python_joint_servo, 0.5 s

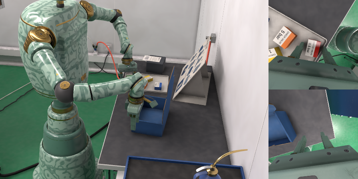R joints 67 42 -62 81 109 -118 71, 527 -294 1003, -1 0 -100, 5 -100 0, 50. L joints 44 69 -80 124 72 -64 14, 319 255 880, 13 -24 -96, -89 -46 -1, 62. Torso joints 414. Base. Camera 864 -1487 1912, -24 83 -51, 96 29 3
right.servo_j([1.166, 0.726, -1.077, 1.413, 1.906, -2.066, 1.231])
right.gripper.move(0.050)
left.servo_j([0.774, 1.202, -1.396, 2.165, 1.256, -1.125, 0.248])
left.gripper.move(0.062)
torso.move(0.414)
base.move(0.000, 0.000, 0.000)

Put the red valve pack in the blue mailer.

right.servo_j([1.166, 0.726, -1.078, 1.412, 1.906, -2.066, 1.230])
left.servo_j([0.775, 1.201, -1.395, 2.163, 1.259, -1.126, 0.246])
left.gripper.move(0.031)
